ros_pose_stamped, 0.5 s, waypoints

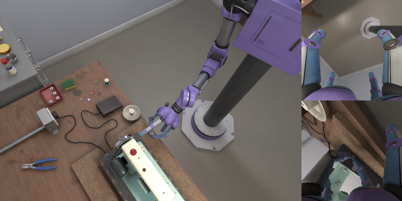R 660 -286 51, 73 -25 -64, 32 95 1, 16, tips 0 -18 178, 129 0 171, 0 18 178, -136 0 166. L 329 363 560, 0 0 -100, 0 -100 0, 195, tips 0 110 179, 110 0 179, 0 -110 179, -110 0 179. Camera 1045 -140 1174, -43 -21 -88, -55 83 7
right_pose: {position: {x: 0.6598, y: -0.2856, z: 0.0512}, orientation: {x: 0.150, y: 0.893, z: -0.067, w: 0.419}}
right_gripper: {position: 0.0162}
right_thumb: {thumb_x: 0.0000, thumb_y: -0.0178, thumb_z: 0.1783}
right_index: {index_x: 0.1290, index_y: 0.0000, index_z: 0.1705}
right_middle: {middle_x: -0.0002, middle_y: 0.0180, middle_z: 0.1784}
right_ring: {ring_x: -0.1360, ring_y: 0.0000, ring_z: 0.1661}
left_pose: {position: {x: 0.3285, y: 0.3635, z: 0.5597}, orientation: {x: 1.000, y: 0.000, z: 0.000, w: 0.000}}
left_gripper: {position: 0.1954}
left_thumb: {thumb_x: 0.0000, thumb_y: 0.1098, thumb_z: 0.1788}
left_index: {index_x: 0.1099, index_y: 0.0000, index_z: 0.1788}
left_middle: {middle_x: 0.0000, middle_y: -0.1099, middle_z: 0.1788}
left_ring: {ring_x: -0.1099, ring_y: 0.0000, ring_z: 0.1788}

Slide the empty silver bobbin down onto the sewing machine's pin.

right_pose: {position: {x: 0.6687, y: -0.3173, z: 0.2474}, orientation: {x: 0.150, y: 0.893, z: -0.067, w: 0.419}}
right_gripper: {position: 0.0006}
right_thumb: {thumb_x: 0.0000, thumb_y: -0.0142, thumb_z: 0.1767}
right_index: {index_x: 0.1286, index_y: 0.0000, index_z: 0.1708}
right_middle: {middle_x: 0.0008, middle_y: 0.0130, middle_z: 0.1754}
right_ring: {ring_x: -0.1354, ring_y: 0.0000, ring_z: 0.1666}
left_pose: {position: {x: 0.3285, y: 0.3634, z: 0.5597}, orientation: {x: 1.000, y: 0.000, z: 0.000, w: 0.000}}
